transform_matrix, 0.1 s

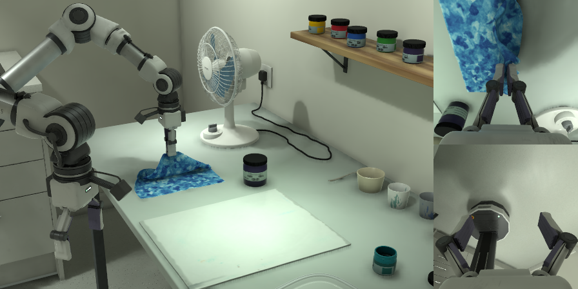R 679 -247 239, 0 -1 -100, 0 -100 1, 96. L 506 537 86, 0 1 -100, -68 73 1, 4. Camera 1233 -1062 806, -32 87 -37, 94 33 -2
right matrix: 1.000 0.000 -0.003 0.679 0.000 -1.000 -0.006 -0.247 -0.003 0.006 -1.000 0.239; gripper: 0.096
left matrix: -0.730 -0.683 -0.002 0.506 -0.683 0.730 0.006 0.537 -0.003 0.005 -1.000 0.086; gripper: 0.004

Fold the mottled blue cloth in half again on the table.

right matrix: 1.000 -0.001 -0.003 0.679 -0.001 -1.000 -0.005 -0.248 -0.003 0.005 -1.000 0.239
left matrix: -0.731 -0.683 -0.002 0.508 -0.683 0.731 0.006 0.534 -0.003 0.006 -1.000 0.082; gripper: 0.000
